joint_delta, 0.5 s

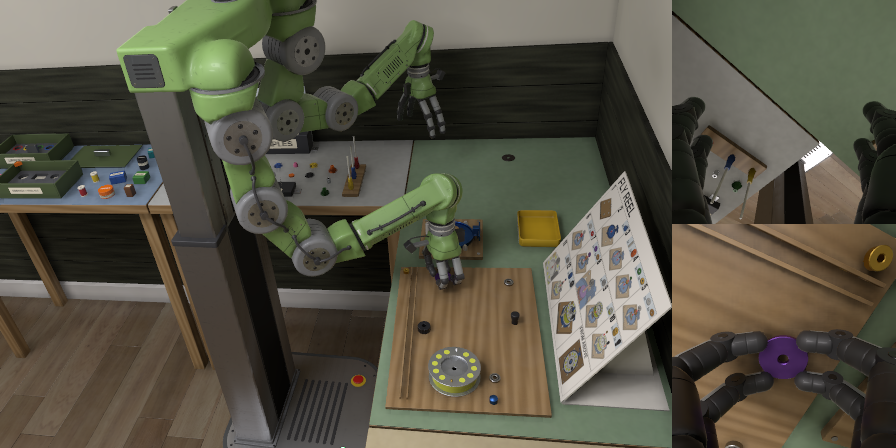R joints -29 3 16 88 129 135 42, 431 -5 14, 0 0 -100, -45 89 0, 21, tips 19 -19 130, 18 17 130, -18 16 130, -18 -17 130. L joints 49 -27 91 52 116 153 -159, 333 485 179, 0 0 -100, 70 -71 0, 126, tips 18 74 147, 18 -74 147, -18 -74 147, -18 74 147. Torso joints 743. Base. Camera 538 -1178 1041, -24 78 -58, 97 21 -12

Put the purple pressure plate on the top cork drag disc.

R416582532431434589517485t500502499i500497499m500496499r500505498 B500500500
